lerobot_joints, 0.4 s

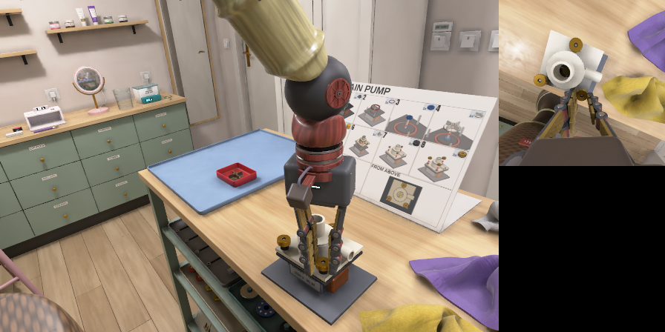R joints 13 11 33 100 0 35 -38, 528 -118 99, 1 0 -100, 41 -91 1, 22. Torso joints 255. Camera 209 -385 466, 54 73 -42, 77 -63 -11
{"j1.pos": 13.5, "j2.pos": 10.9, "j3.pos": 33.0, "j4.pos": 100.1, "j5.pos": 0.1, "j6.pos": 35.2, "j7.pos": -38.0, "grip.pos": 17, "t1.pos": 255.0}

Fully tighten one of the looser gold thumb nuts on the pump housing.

{"j1.pos": 13.5, "j2.pos": 10.9, "j3.pos": 33.0, "j4.pos": 100.0, "j5.pos": 0.1, "j6.pos": 35.3, "j7.pos": -37.2, "grip.pos": 8, "t1.pos": 255.0}
